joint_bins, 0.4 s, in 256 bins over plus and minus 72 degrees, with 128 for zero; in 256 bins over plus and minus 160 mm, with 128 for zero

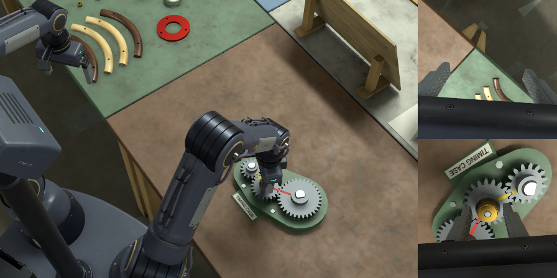R joints -16 37 -31 104 -3 41 41, 453 -267 79, -1 0 -100, 75 66 -1, 45. L joints -16 6 -22 105 -19 69 17, 383 301 250, 0 0 -100, -26 97 0, 108. Torso joints 538. Camera -258 -590 1569, 43 30 -85, 53 -85 -4

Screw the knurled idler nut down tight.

132 127 134 128 122 128 109 104 128 128 128 128 128 128 128 250 128
